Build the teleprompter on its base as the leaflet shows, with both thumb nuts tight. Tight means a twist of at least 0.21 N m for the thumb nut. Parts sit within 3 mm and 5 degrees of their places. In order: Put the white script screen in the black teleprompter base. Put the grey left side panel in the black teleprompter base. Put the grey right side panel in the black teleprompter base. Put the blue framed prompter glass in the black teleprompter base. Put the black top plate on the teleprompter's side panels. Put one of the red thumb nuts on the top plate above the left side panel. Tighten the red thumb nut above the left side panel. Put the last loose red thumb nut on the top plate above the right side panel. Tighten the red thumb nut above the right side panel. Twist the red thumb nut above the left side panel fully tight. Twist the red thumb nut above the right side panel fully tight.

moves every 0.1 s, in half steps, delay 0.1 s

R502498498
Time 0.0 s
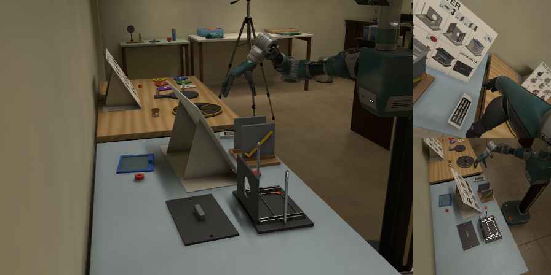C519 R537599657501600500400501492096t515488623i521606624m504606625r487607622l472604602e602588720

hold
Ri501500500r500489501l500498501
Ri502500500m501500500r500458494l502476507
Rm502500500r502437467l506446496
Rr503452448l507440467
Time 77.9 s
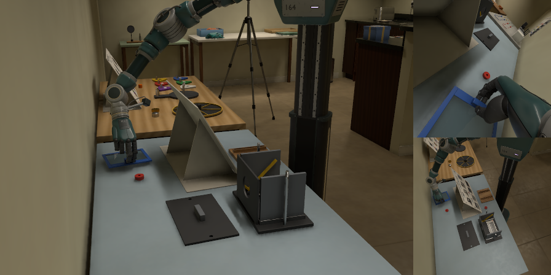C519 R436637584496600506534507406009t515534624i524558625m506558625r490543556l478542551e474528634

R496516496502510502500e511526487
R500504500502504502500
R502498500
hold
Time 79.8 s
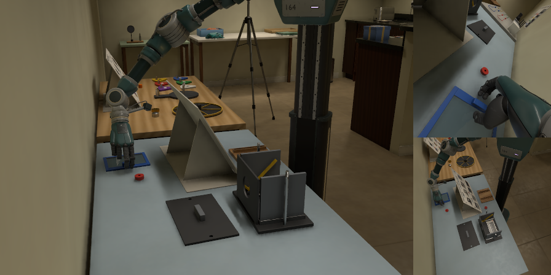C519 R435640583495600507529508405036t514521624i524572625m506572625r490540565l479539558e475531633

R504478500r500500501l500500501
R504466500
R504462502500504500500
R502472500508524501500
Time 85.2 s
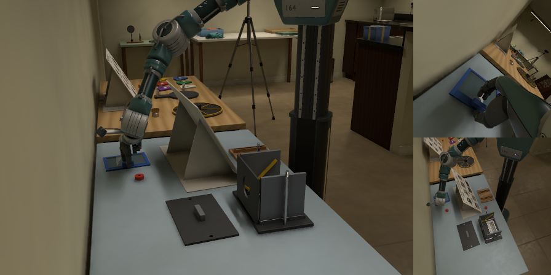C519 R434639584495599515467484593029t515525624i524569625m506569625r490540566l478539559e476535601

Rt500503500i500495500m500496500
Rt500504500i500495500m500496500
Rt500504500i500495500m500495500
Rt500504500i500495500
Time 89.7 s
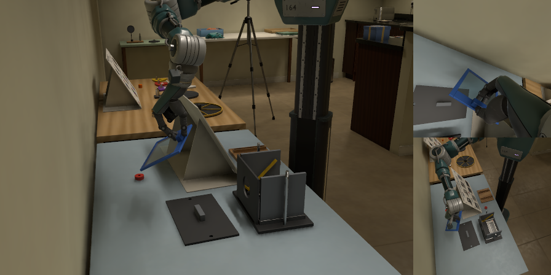C519 R491586505536593511408534518009t515533624i524557626m506558625r490542556l478542551e474513574

R616454475505464484500e523492456
R619462481505464482500e525492456
R623472488507464483500e530496453
R626480494509466483500e536504451
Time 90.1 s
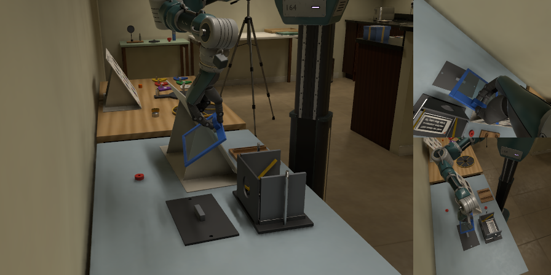C519 R515578502542587524411545496009t515534624i524557626m506558625r490542556l478542551e479512565

R627492502509466485500e540512453
R627500508509466485500e545516454
R623508514507472487500
R616512517505482492500
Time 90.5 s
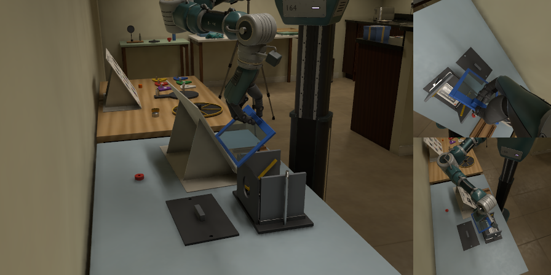C519 R540577503544581539418554479009t515533624i524557626m506558625r490542556l478542551e488514555

R602514518
R581512516502498500500
R549508510
R520502502
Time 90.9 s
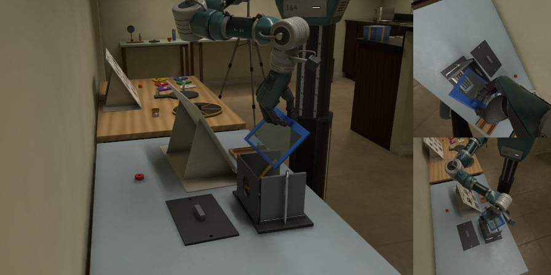C519 R556579507543580542420555477009t515534624i524557626m506558625r490542556l478542551e496519550

hold
hold
R502498502
hold
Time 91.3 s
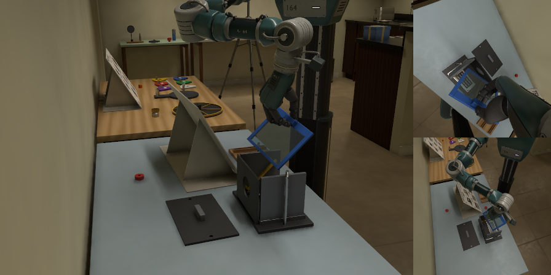C519 R557579507544580542420556477009t515534624i524557626m506558625r490542556l478542551e496519550

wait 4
R502500502
R502502502
hold
hold
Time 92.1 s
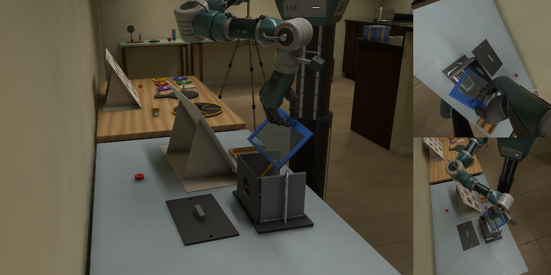C519 R556580507544580542420556477009t515534624i524557626m506558625r490542556l478542551e496519550

hold
R496494502500500498500
R492494503
R492508503
R500530502
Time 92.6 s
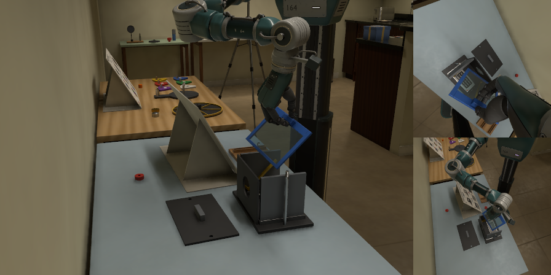C519 R555580507545579542421557477009t515534624i524557626m506558625r490542556l478542551e495519551

R504542498
R506544496
R502544494t504520493m500489494r500501499e510512499
R500548498498502500500e506514504
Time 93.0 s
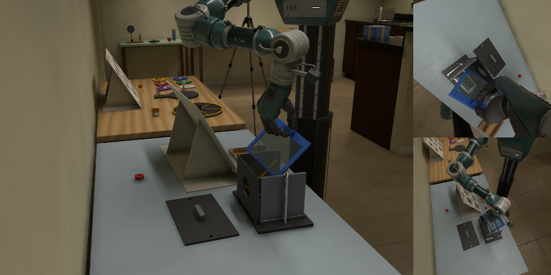C519 R555589506544579542421557477009t515533624i524557626m506558625r490543556l478542551e497523551

R496552502490510499500
R495556508482518495500
R493558511475524494500
R493558511476524496500
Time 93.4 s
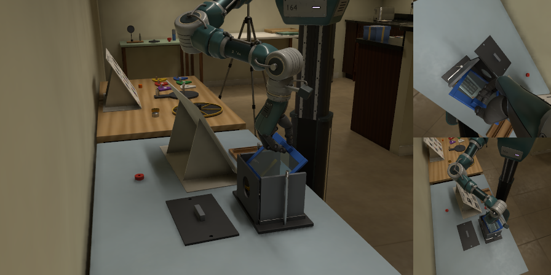C519 R554600507551581529420557480009t516533624i524557626m507557625r490543556l478542551e494529558

R495554508480522496500
R498546506484516497500
R498536502490510499500
R500526500
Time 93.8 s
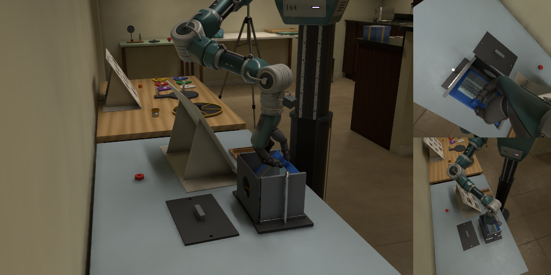C519 R553610507555582513420557483009t516533624i524557626m507557625r490543556l478542551e493535565

R498516498
R500508500
R500506502
hold
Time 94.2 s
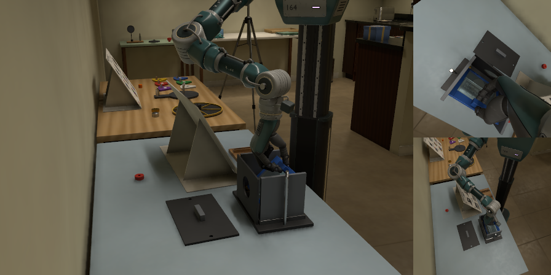C519 R553612507556582512420557483009t515533624i523556625m507556624r490543556l478542551e493536565

hold
Rt502516495i499493498m499493497
Rt501506499i500498499m500498499
Rt500499500i500501500m500501500
Ri500502500m500502500
Rt500499500i500502500m500502500
Rt500499499i500503500m500503500
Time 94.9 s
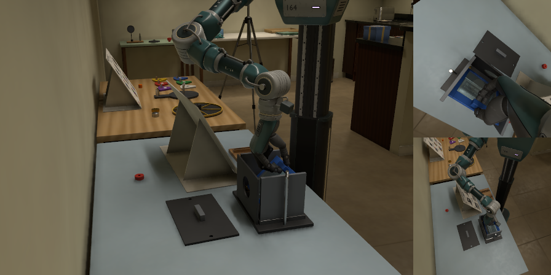C519 R553612507555582512420557483014t515529625i524557626m507558624r490543556l478542551e493536565

R502502502t501496499i500507500m500506500r500499501l500499501
Rt501491500i500512500m500511501r500499502e500494494
Rt500491500r500498506l501498505
Rr500499504l501499504
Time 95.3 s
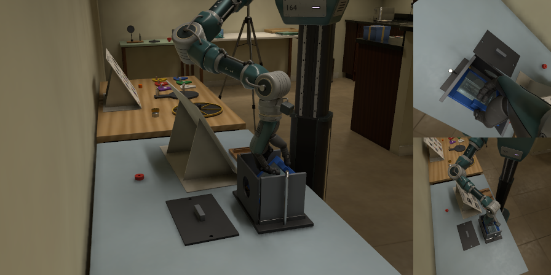C519 R553613507555582513419557483030t515523624i524567625m507567625r490542557l478541552e493535564

Rt500501500l501498503
Rt500504500r500498503l500500504
Rr500498503l500500504
Rr500499503
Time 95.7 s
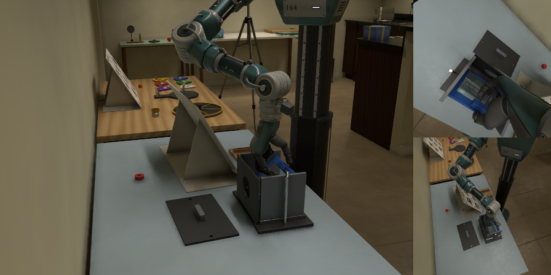C519 R553613507555582513419557483033t515522624i524570625m507570625r490540563l478539558e493535564

hold
Rr500501501
Rr500501501
R500494500t500498500i500502500m500502500r500501501
R482466495498498506500
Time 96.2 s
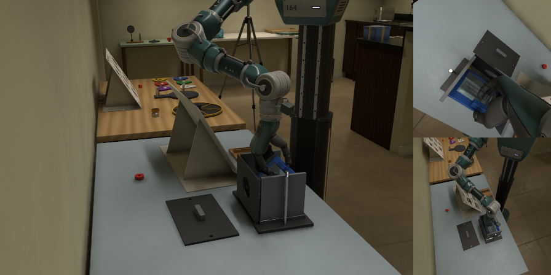C519 R553612507555582513419557483033t515523624i524571625m507570625r490540565l478539560e493535564

R459434491497498512500
R441410487495498518500
R435404485496496522500e463436493
R427402484496496524500e463430493
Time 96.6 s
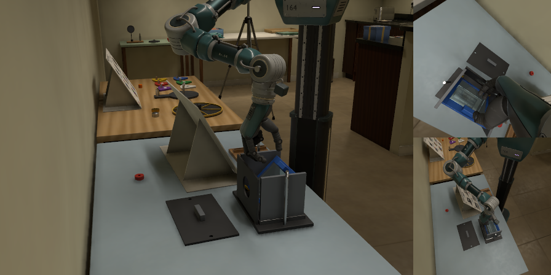C519 R541597504545589511414546480036t515521624i524572625m507572625r490540566l478539560e486526564

R424406482494496527500e466430497
R420410482494496527500
R416414480494496525500
R414416479494496525500
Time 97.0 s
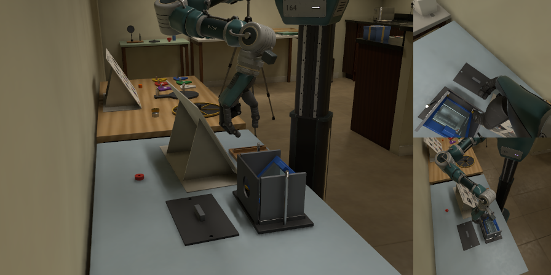C519 R523579500528596508408529476036t515521624i524572625m507572625r490540566l478539560e479512565

R412422479494496527500
R408446477494496527500
R408482479492496525500e483474517
R431542485492496525500e496502506
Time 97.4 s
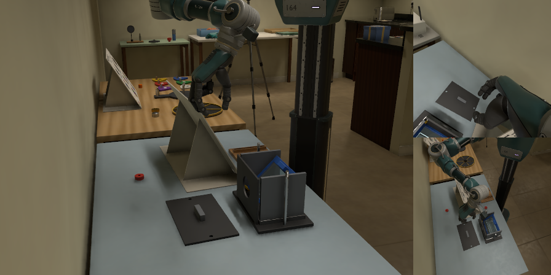C519 R504568495511599504405512472036t515521624i524572625m507572625r490540566l478539560e475504568

R463592491492498523500
R492624497495498516500
R502628498
R504628502e529564492
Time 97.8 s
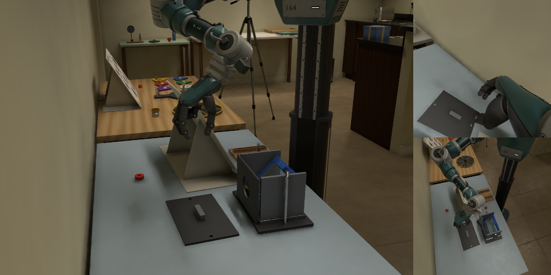C519 R498589493500600500405500470036t515521624i524572625m507572625r490540566l478539560e478513567

R504628504e533560489
R504626502e539562489
R504624502e545564490
R504612502e545560490
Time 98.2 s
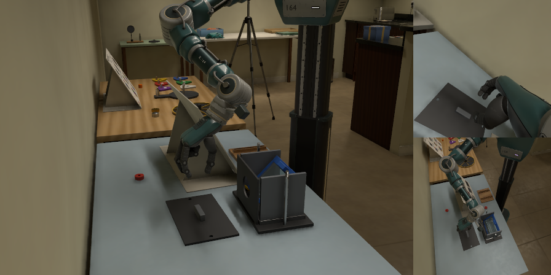C519 R498615494500600500405500470036t515521624i524572625m507572625r490540566l478539560e486526564

R504592502e541550491
R504556502
R504522502
hold
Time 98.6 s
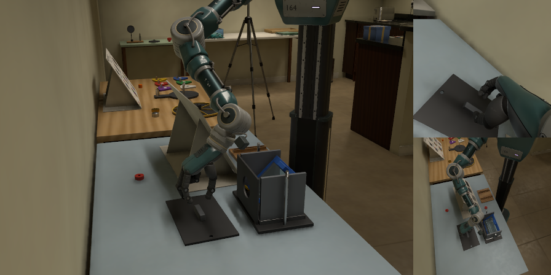C519 R498628494500600500405500470036t515521624i524572625m507572625r490540566l478539560e492533563

hold
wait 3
R503518508
R503538514
R503548512
